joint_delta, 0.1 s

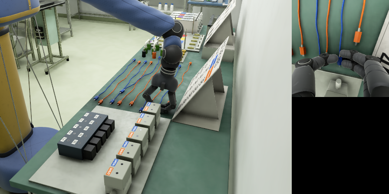R joints 84 8 -134 29 -68 39 119, 985 -265 7, -18 0 -98, 98 -2 -18, 5, tips 0 -17 158, 15 7 161, -15 14 160. Torso joints 847. Camera 1176 -1233 622, -22 84 -49, 97 26 2

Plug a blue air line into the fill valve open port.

R504503504506497496501495t500505499i500498498m500496499
